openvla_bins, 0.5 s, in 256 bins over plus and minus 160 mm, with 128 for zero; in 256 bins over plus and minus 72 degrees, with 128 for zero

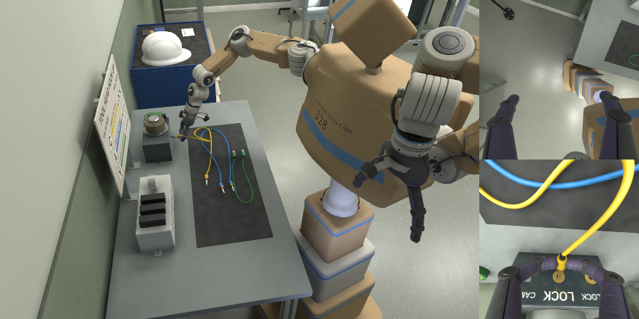R -258 -97 1526, -39 75 54, 19 64 -75, 7, tips 0 -9 129, 0 15 129. L 274 89 657, 1 75 66, -46 -59 67, 126, tips 0 75 146, 0 -74 147. Base. Camera 975, -1 -75 -66

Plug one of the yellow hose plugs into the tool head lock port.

107 130 125 128 128 127 0 128 128 128 128 128 128 129 128 128 128 128 128 255 128 128 128 128 128 128 128 128 128
